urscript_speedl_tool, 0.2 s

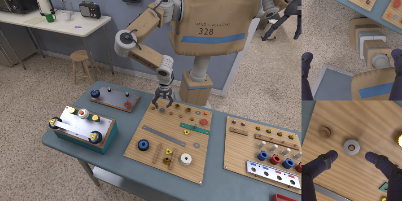R 72 718 663, 0 100 0, 99 0 11, 45, tips 0 -31 146, 0 30 146. L 574 312 702, 0 100 0, -99 0 -11, 126, tips 0 75 146, 0 -74 147. Base. Camera 1653, 0 71 70, 100 0 0

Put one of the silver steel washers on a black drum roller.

speedl(in_tool([0.005, -0.002, 0.027, 0.00, 0.00, 0.00]), a=5) # right
rq_move(163) # right
set_thumb([0.000, 0.000, 0.000]) # right
set_index([0.000, 0.000, 0.000]) # right
speedl(in_tool([0.000, 0.000, 0.000, 0.00, 0.00, 0.00]), a=5) # left
rq_move(0) # left
set_thumb([0.000, 0.000, 0.000]) # left
set_index([0.000, 0.000, 0.000]) # left
set_base([0.000, 0.000, 0.00])
